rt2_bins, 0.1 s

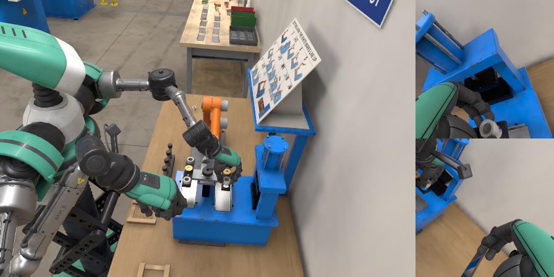R 399 -304 474, 1 0 -100, 98 20 1, 37, tips 15 21 124, 24 73 125, 7 73 126, -10 40 66, -21 39 60. L 562 -61 323, -1 0 -100, -95 -30 1, 17, tips 15 -31 124, 24 -63 126, 5 -63 124, -10 -43 56, -22 -42 51. Base. Camera 493 -673 1005, 0 77 -64, 100 5 6

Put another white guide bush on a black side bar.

0 128 128 128 128 128 128 156 128 128 128 128 128 128 128 128 128 128 128 128 128 128 128 129 128 126 128 128 128 249 128 128 128 128 128 128 128 128 128 128 128 128 128 128 128 128 128 128
